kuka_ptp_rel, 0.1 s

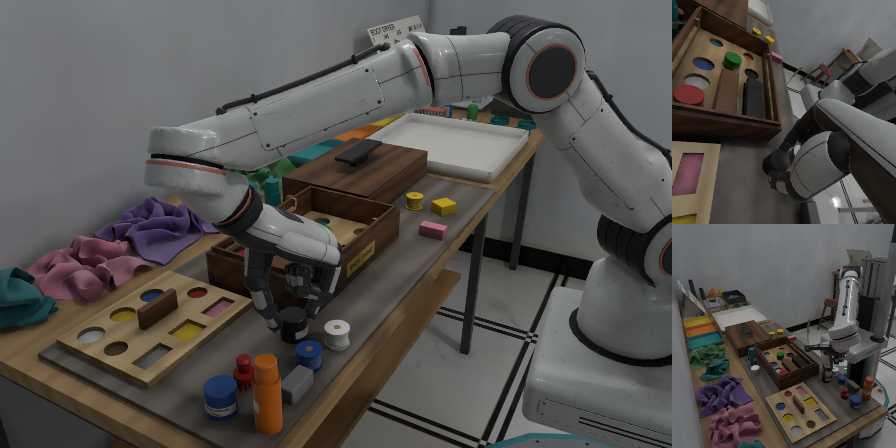R joints -40 37 70 -63 138 111, 501 295 53, 0 0 -100, -56 -83 0, 19, tips 21 38 176, 22 94 178, 9 62 91, -14 58 81, -30 58 74. Torso joints 355. Camera 150 904 536, 38 -81 -44, -90 -43 1

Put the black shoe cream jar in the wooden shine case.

PTP_REL {A1 -0.05, A2 -0.22, A3 -0.72, A4 -1.38, A5 1.82, A6 -1.47}
GRIP(4.2)
SET_middle({middle_x 0.0, middle_y 1.3, middle_z -0.6})
SET_ring({ring_x 0.5, ring_y 0.2, ring_z -0.9})
SET_little({little_x -1.4, little_y 0.6, little_z 0.2})
